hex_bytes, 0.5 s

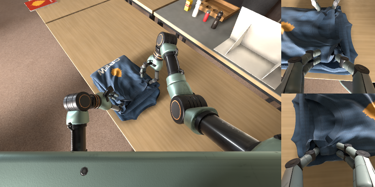R 37 607 446, -33 93 -18, -63 -7 78, 42, tips 0 -30 145, 12 29 146, -12 29 146. L -115 603 301, 45 79 42, 62 6 -78, 37, tips 0 27 145, 12 -26 146, -12 -27 147. Base. Head 0 60. Camera 1481, 0 87 50, 100 0 0

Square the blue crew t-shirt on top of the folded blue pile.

8057F7810800800800BC28008547F38007B97F38007C87F37FD81280B800800800C228007BC7F28008397EC80083F7F2800800800800800
